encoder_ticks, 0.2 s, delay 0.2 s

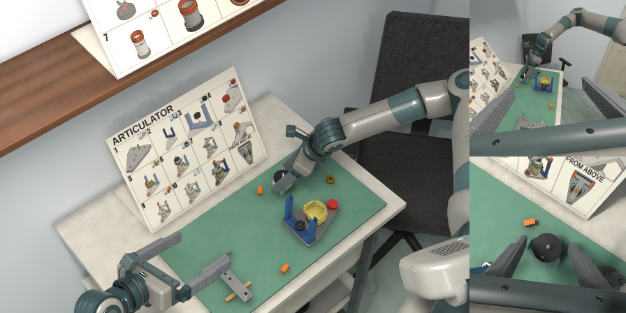R joints 102 68 -119 115 -114 50 45, 621 -392 59, 45 10 -89, 21 -98 0, 78. L joints 55 33 -24 109 -66 81 -17, 537 64 348, -13 -94 -33, -97 5 23, 128. Torso joints 710. Camera 38 586 1522, 39 -51 -77, -81 -59 -2
3204,2822,695,3358,749,2617,2557,78,2678,2420,1780,3288,1299,2967,1860,128,710

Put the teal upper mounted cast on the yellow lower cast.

3201,2821,695,3356,746,2613,2559,40,2678,2420,1780,3288,1299,2967,1859,128,710
